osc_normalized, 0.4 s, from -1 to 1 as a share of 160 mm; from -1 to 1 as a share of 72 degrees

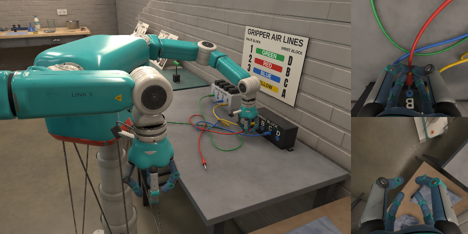R 335 -442 248, -1 0 -100, 91 42 -1, 37, tips 0 -25 124, 25 0 123, 0 25 123, -25 0 123. L 549 246 46, 8 6 -99, -98 17 -7, 10, tips 0 9 121, 10 0 121, 0 -14 123, -15 0 123. Base. Camera 477 -835 614, -21 87 -44, 97 24 0

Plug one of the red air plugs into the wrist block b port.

[0.000, 0.000, 0.000, 0.000, 0.000, 0.000, 0.42, 0.000, 0.000, 0.000, 0.000, 0.000, 0.000, 0.000, 0.000, 0.000, 0.000, 0.000, 0.000, 0.026, 0.016, -0.005, -0.003, 0.003, 0.019, 1.00, 0.000, 0.000, 0.000, 0.008, 0.000, 0.008, 0.000, 0.000, 0.000, -0.008, 0.000, 0.008, 0.000, 0.000, 0.000]
